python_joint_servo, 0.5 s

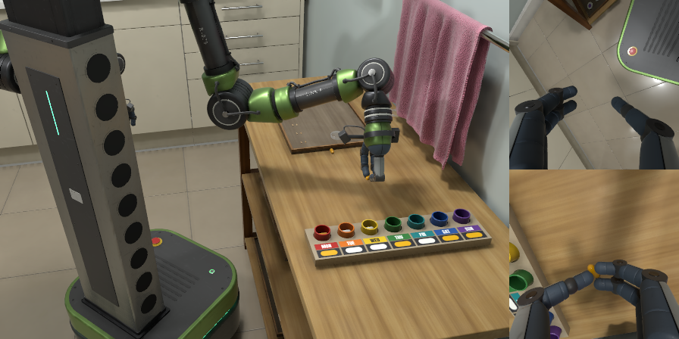R joints 67 7 105 -39 -98 -114, 189 -641 815, 1 1 -100, 80 60 1, 0, tips 0 -9 129, 12 9 131, -12 6 130. L joints 8 -43 123 0 -99 0, 189 236 687, 34 5 -94, -93 -14 -34, 49, tips 0 34 146, 12 -33 147, -12 -33 147. Torso joints 577. Base. Camera -734 -982 1482, 67 49 -55, 58 -81 -3
right.servo_j([1.165, 0.114, 1.828, -0.673, -1.716, -1.986])
right.gripper.move(0.000)
right.move_thumb(0.000, -0.009, 0.129)
right.move_index(0.012, 0.009, 0.131)
right.move_middle(-0.012, 0.006, 0.130)
left.servo_j([0.145, -0.757, 2.145, 0.000, -1.736, 0.001])
left.gripper.move(0.049)
left.move_thumb(0.000, 0.034, 0.146)
left.move_index(0.012, -0.033, 0.147)
left.move_middle(-0.012, -0.033, 0.147)
torso.move(0.577)
base.move(0.000, 0.000, 0.000)

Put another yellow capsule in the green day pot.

right.servo_j([1.391, 0.337, 1.528, -0.693, -1.702, -1.875])
right.move_thumb(0.000, -0.009, 0.128)
right.move_index(0.012, 0.007, 0.129)
right.move_middle(-0.012, 0.007, 0.130)
